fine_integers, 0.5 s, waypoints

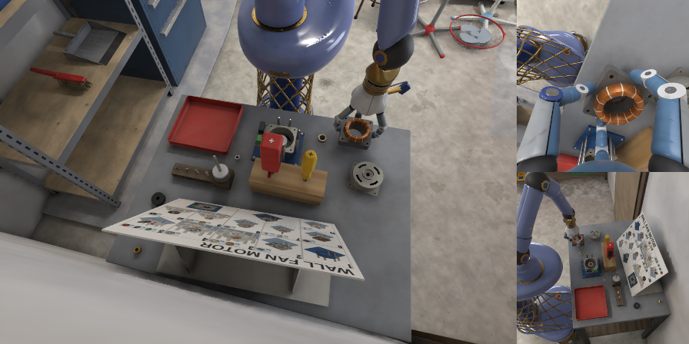R 302 279 50, -1 0 -100, 100 -3 -1, 67, tips 0 -21 143, 47 24 146, -46 23 146. Base. Camera 800 142 688, -41 -14 -90, -23 97 -5
30201,27939,5026,-22468,-21844,95,6707,0,-2076,14325,4688,2358,14639,-4599,2290,14621,0,0,0

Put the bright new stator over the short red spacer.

30315,27715,6731,-23300,-21118,45,5221,0,-474,13645,-217,772,12943,295,707,12830,31,-3,-1
